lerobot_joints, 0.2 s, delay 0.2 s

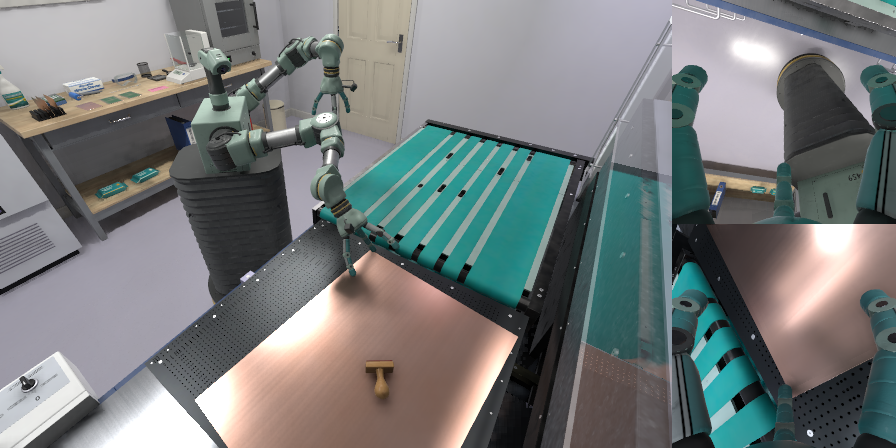R joints 102 0 100 106 108 67 -106, 484 -640 54, 49 -53 -69, -62 34 -70, 142, tips 0 -82 146, 71 41 146, -68 41 148. L joints 125 8 -93 78 -98 122 -60, 453 -12 235, 0 0 -100, 0 -100 0, 142, tips 0 82 147, 71 -41 147, -71 -41 147. Torso joints 280. Camera 292 -1271 717, 10 76 -64, 99 -14 -1
{"right_j1.pos": 102.0, "right_j2.pos": -0.3, "right_j3.pos": 99.9, "right_j4.pos": 106.0, "right_j5.pos": 108.1, "right_j6.pos": 67.4, "right_j7.pos": -106.3, "right_grip.pos": 100, "right_thumb_x.pos": 0.0, "right_thumb_y.pos": -81.7, "right_thumb_z.pos": 146.4, "right_index_x.pos": 70.8, "right_index_y.pos": 40.7, "right_index_z.pos": 146.2, "right_middle_x.pos": -67.5, "right_middle_y.pos": 40.8, "right_middle_z.pos": 147.8, "left_j1.pos": 125.5, "left_j2.pos": 8.1, "left_j3.pos": -93.4, "left_j4.pos": 78.4, "left_j5.pos": -98.0, "left_j6.pos": 122.1, "left_j7.pos": -60.1, "left_grip.pos": 100, "left_thumb_x.pos": 0.0, "left_thumb_y.pos": 82.0, "left_thumb_z.pos": 146.6, "left_index_x.pos": 71.1, "left_index_y.pos": -41.0, "left_index_z.pos": 146.5, "left_middle_x.pos": -71.1, "left_middle_y.pos": -41.0, "left_middle_z.pos": 146.5, "t1.pos": 280.3}

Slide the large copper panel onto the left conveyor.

{"right_j1.pos": 101.2, "right_j2.pos": -0.6, "right_j3.pos": 99.6, "right_j4.pos": 105.9, "right_j5.pos": 108.7, "right_j6.pos": 66.7, "right_j7.pos": -106.6, "right_grip.pos": 100, "right_thumb_x.pos": 0.0, "right_thumb_y.pos": -88.7, "right_thumb_z.pos": 142.9, "right_index_x.pos": 77.3, "right_index_y.pos": 44.7, "right_index_z.pos": 143.2, "right_middle_x.pos": -76.8, "right_middle_y.pos": 44.7, "right_middle_z.pos": 143.3, "left_j1.pos": 125.5, "left_j2.pos": 8.0, "left_j3.pos": -93.4, "left_j4.pos": 78.3, "left_j5.pos": -98.0, "left_j6.pos": 122.1, "left_j7.pos": -60.2, "left_grip.pos": 100, "left_thumb_x.pos": 0.0, "left_thumb_y.pos": 82.0, "left_thumb_z.pos": 146.6, "left_index_x.pos": 71.1, "left_index_y.pos": -41.0, "left_index_z.pos": 146.5, "left_middle_x.pos": -71.1, "left_middle_y.pos": -41.0, "left_middle_z.pos": 146.5, "t1.pos": 280.1}
